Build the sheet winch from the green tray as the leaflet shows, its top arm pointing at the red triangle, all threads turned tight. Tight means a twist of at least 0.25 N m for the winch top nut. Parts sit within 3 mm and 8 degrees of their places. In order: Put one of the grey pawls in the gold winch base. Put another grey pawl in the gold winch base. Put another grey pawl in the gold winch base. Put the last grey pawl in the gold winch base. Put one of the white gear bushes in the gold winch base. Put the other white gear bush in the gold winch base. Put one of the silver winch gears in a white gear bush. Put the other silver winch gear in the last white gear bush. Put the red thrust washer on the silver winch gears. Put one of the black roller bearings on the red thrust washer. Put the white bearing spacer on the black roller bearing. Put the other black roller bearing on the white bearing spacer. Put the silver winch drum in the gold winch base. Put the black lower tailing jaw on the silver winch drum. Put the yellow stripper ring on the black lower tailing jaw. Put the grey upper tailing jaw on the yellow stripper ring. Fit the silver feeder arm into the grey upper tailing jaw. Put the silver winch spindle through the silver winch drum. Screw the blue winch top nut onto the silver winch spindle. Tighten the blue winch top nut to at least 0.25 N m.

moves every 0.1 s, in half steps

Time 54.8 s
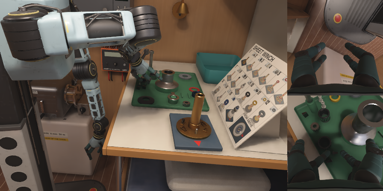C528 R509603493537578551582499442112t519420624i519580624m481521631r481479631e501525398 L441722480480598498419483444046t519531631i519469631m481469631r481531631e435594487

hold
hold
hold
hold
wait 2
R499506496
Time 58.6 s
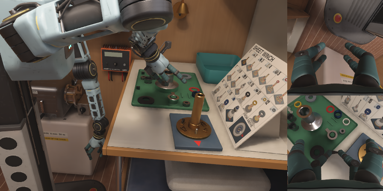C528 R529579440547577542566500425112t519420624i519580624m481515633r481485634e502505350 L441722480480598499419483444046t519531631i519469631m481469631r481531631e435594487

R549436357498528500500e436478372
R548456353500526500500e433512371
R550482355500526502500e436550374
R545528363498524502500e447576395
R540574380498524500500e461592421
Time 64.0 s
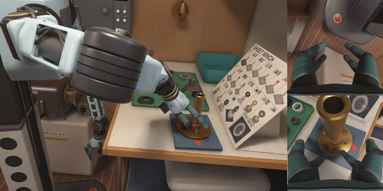C528 R544598402555580524538501408112t519420624i519580624m481521631r481479632e490525322 L441722480480598499419483444046t519531631i519469631m481469631r481531631e434594486

R445424474490568530500e514454522
R437436469493576535500
R432442466495578535500
R432448466499570533500
R437456469500558526500
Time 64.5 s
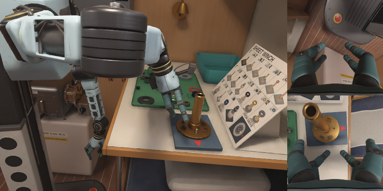C528 R532585395541591497490501400112t519420624i519580624m481521631r481479632e492518324 L441722480480598498419483444046t519531631i519469631m481469631r481531631e434594486

R452468477501540518500
R470480487
R483490495499510506500
hold
hold
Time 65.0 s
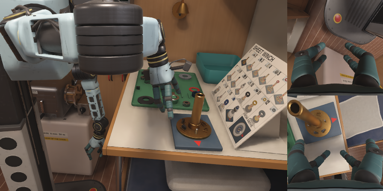C528 R526581392532594491473500404112t519420624i519580624m481521631r481479632e491516324 L441722480480598499419483444046t519531631i519469631m481469631r481531631e434594486

R498498500
hold
hold
B500501503
B501502510
B503504521
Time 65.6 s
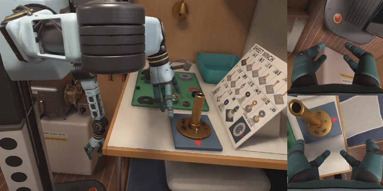C528 R526581394532594492474500403112t519420624i519580624m481521631r481479632e492516325 L440722481480598498420483443046t519531631i519469631m481469631r481531631e434594487

B505507533
B506509543
B506511552
B507513560
B508514566
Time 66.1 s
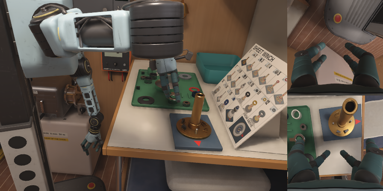C528 R532581420533595497491500400112t519420624i519580624m481521631r481479632e510516347 L432722491481598495431483430046t519531631i519469631m481469631r481531631e424594495

R496498501 B508515572
B508516576
B509517577
B510517577
B510516575
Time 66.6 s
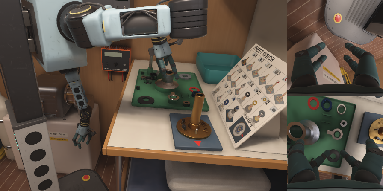C528 R530581465532595506520500402112t519420624i519580624m481521631r481479632e530516388 L414723504483598489454482413046t519531631i519469631m481469631r481531631e405594506

B509515572
B508514567
B507513561
B506511553
B505510545
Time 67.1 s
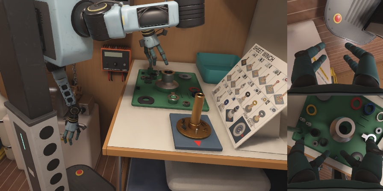C528 R518581501530594514543500410112t519420624i519580624m481521631r481479632e537516426 L396722510486598486477483404046t519531631i519469631m481469631r481531631e388594510

B504507535
B503505524
B502502512
hold
hold
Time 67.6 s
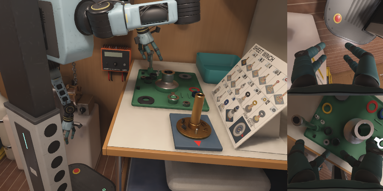C528 R513581511528594516550500414112t519420624i519580624m481521631r481479632e537516439 L390722511487598484484483403046t519531631i519469631m481469631r481531631e382594511

hold
hold
hold
R495496493500502500500
R493498483498508502500
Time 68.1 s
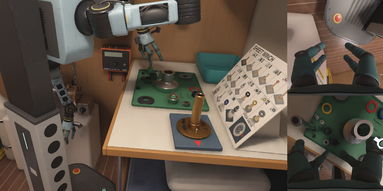C528 R513581511528594516550500413112t519420624i519580624m481521631r481479632e537516438 L390722511487598485484483403046t519531631i519469631m481469631r481531631e382594511

R488518459495524509500
R480544438493544517500
R478564424492560526500
R477576421493572531500
R477582421493576533500
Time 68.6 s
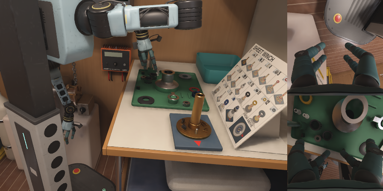C528 R509589499520598505522501403112t519420624i519580624m481521631r481479632e538521433 L390722511487598485484483403046t519531631i519469631m481469631r481531631e382594511

R476586423495576533500
R480580434498564529500
R484570450501550522500
R489550467502532514500
R493532483501518508500
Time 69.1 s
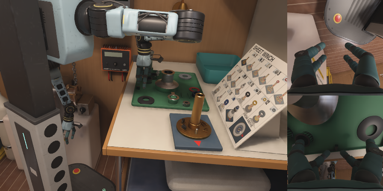C528 R506604488502600500482500402112t519420624i519580624m481521631r481479632e538528422 L390722511487598485484483403046t519531631i519469631m481469631r481531631e382594511

hold
hold
hold
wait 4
Rt500512506i500489506m500496500r500505500
Rt500514506i500491505
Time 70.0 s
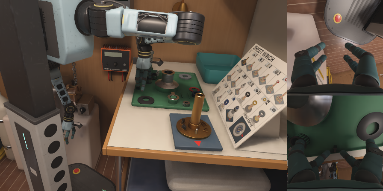C528 R505607487500600500477500403112t519422625i519578625m481521631r481479632e538529421 L390722511487598485484483403046t519531631i519469631m481469631r481531631e382594511

Rt500523509i500486507m500496500
Rt500527507i500485506
Rt500527505i500485505
Rt500527503i500485505
Rt500525499i500485504
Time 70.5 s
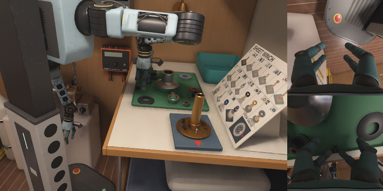C528 R505607487500600500477500403083t519459636i519558634m481517631r481484632e538529421 L390722511487598485484483403046t519531631i519469631m481469631r481531631e382594511

Rt500520497i500484503
Rt500514496i500484502
Rt500509497i500484502
Rt500505498i500486501
Ri500489500
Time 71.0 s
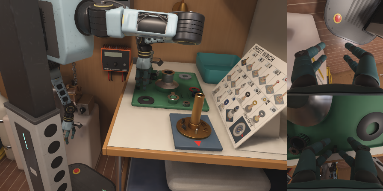C528 R505607487500600500477500403038t519482632i519537638m481517631r481484632e538529421 L390722511487598485484483403046t519531631i519469631m481469631r481531631e382594511

hold
Ri500495499
R498502498i500496499
R498510498i500496499
R498518498i500496499e502498510
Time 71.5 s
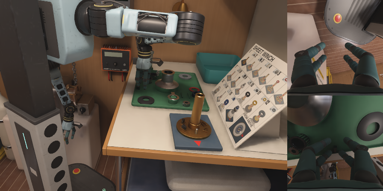C528 R505607487500600500477500403029t519483631i519528637m481517631r481484632e538529421 L390722511487598485484483403046t519531631i519469631m481469631r481531631e382594511

R498526498i500496499
R498528498i500496498
R498524498
R498516498i500497498
Ri500496498
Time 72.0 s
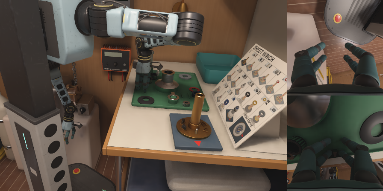C528 R505612486500600500477500403024t519483631i519523634m481517631r481484632e538529423 L390722511487598485484483403046t519531631i519469631m481469631r481531631e382594510

Ri500496498
Ri500495498
Ri500495498
hold
Ri500498499m500493500r500508500
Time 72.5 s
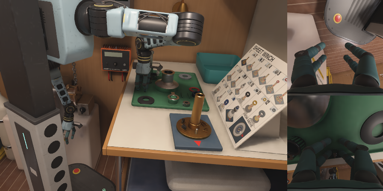C528 R505613486500600500477500403018t519483631i519517632m481517631r481484632e538530423 L390722511487598485484483403046t519531631i519469631m481469631r481531631e382594510

Rm500487496r500514495
Rm500487496r500514495
Rm500487494r500512495
Rm500487494r500513494
hold
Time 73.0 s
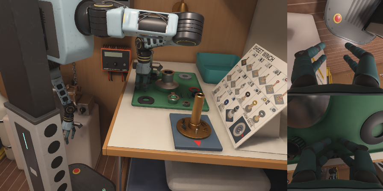C528 R505613486500600500477500403017t519483631i519516631m481511630r481490630e538530423 L390722511487598485484483403046t519531631i519469631m481469631r481531631e382594510

hold
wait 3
R498492498
R499484496500504500500
R512476484500516500500
R524474470500534500500
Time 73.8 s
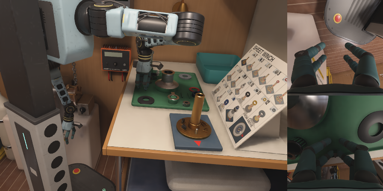C528 R506610485500600500472500404017t519483631i519516631m481511630r481490630e538529422 L390722511487598485484483403046t519531631i519469631m481469631r481531631e382594510

R532480459500552500500
R533492454500562498500
R526508461500556498500
R518522473500542498500
R510524484500526500500
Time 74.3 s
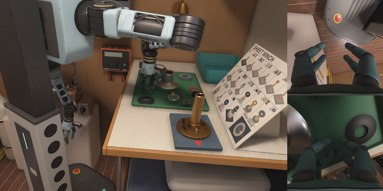C528 R512611478500600500441500419017t519483631i519516631m481511630r481490630e535530410 L390722511487598485484483403046t519531631i519469631m481469631r481531631e382594510

R503518491
R499510496
hold
hold
hold
Rm500506500r500495500
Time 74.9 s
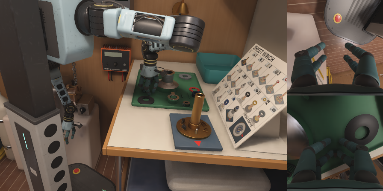C528 R512613477500600500438500422017t519483631i519516631m481511630r481490630e535531409 L390722511487598485484483403046t519531631i519469631m481469631r481531631e382594510

Rm500506499r500494499
hold
Rm500506499r500493499
Rm500502501r500496501
Rr500498502
Rm500499502
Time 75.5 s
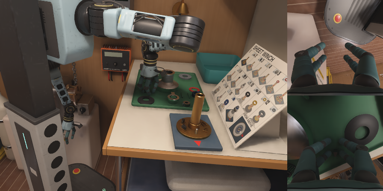C528 R512613477500600500438500422017t519483631i519516631m481518630r481482631e535531409 L390722511487598485484483403046t519531631i519469631m481469631r481531631e382594510

Rr500501501
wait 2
R498492498
R498484498500496500500
R500474502500480502500
R503470504500460502500
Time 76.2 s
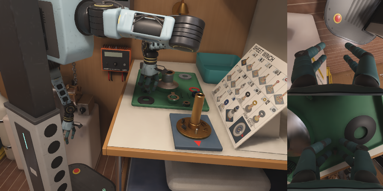C528 R512610478500600500442500418017t519483631i519516631m481517631r481483631e534530409 L390722511487598485484483403046t519531631i519469631m481469631r481531631e382594510

R503474508503440504500
R504480510503428506500
R504484514503420508500
R502486514501418508500
R500488514501416508500
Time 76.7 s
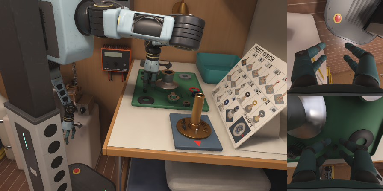C528 R513606480495600500490500400017t519483631i519516631m481517631r481483631e534530408 L390722511487598485484483403046t519531631i519469631m481469631r481531631e382594510

R498490514499416506500e508490525
R496492515499416506500e511488531
R492494515499416506500
R490500514497416509500
R488504514497416507500
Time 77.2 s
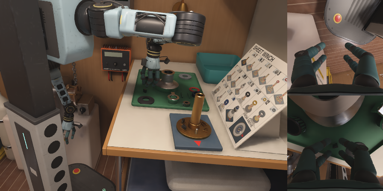C528 R512606483491599495547500412017t519483631i519516631m481517631r481483631e536528415 L390722511487598485484483403046t519531631i519469631m481469631r481531631e382594510

R490508512497424507500
R489510510497434505500
R491508507496452503500
R493506505498466502500
R494504503
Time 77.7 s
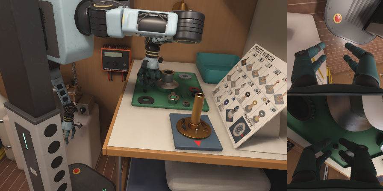C528 R511607485491599489577500436017t519483631i519516631m481517631r481483631e538528422 L390722511487598485484483403046t519531631i519469631m481469631r481531631e382594510

hold
hold
hold
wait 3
Rt500484500i500509500m500504500r500496500
Rt500475503i500515503
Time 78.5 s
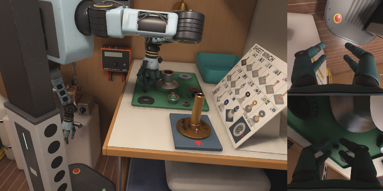C528 R511608485491599489578500438028t519476632i519520631m481518631r481482631e538528422 L390722511487598485484483403046t519531631i519469631m481469631r481531631e382594510

Rt500473502i500515502
Rt500473499i500515502
Rt500473496i500515501
Rt500473493i500515500
Rt500475491i500515499
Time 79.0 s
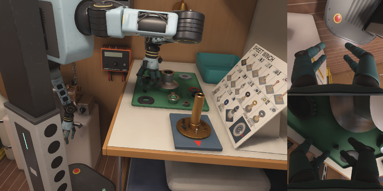C528 R511608485491599489578500438092t519434629i519542634m481521631r481479631e538528422 L390722511487598485484483403046t519531631i519469631m481469631r481531631e382594510

Rt500479490i500515498
Rt500484492i500515497
Rt500488494i500515497
Rt500491494i500515496
Rt500494495i500515495
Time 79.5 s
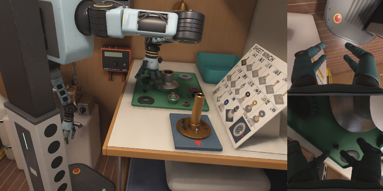C528 R511608485491599489578500438112t519411618i519562630m481521631r481479631e538528422 L390722511487598485484483403046t519531631i519469631m481469631r481531631e382594510

Ri500515494
Rt500498498i500514494
R500502498i500511495
R501508496500504500500i500509496
R501516494500506500500i500507496
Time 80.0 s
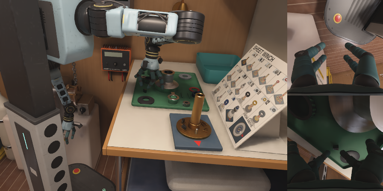C528 R511608485491599489578500437112t519408615i519580623m481521631r481479631e538528422 L390722511487598485484483403046t519531631i519469631m481469631r481531631e382594510

R501524494i500506496
R499526496i500506496
R498522498
R498516498
Ri500503499
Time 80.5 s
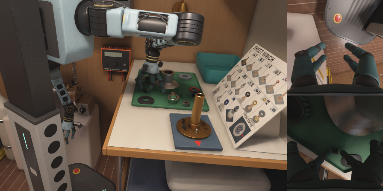C528 R511613484491599489576500436112t519408615i519586619m481521631r481479631e538530423 L390722511487598485484483403046t519531631i519469631m481469631r481531631e382594510

Ri500503499
Ri500503498
Ri500504497
hold
Rm500492500r500508500
hold
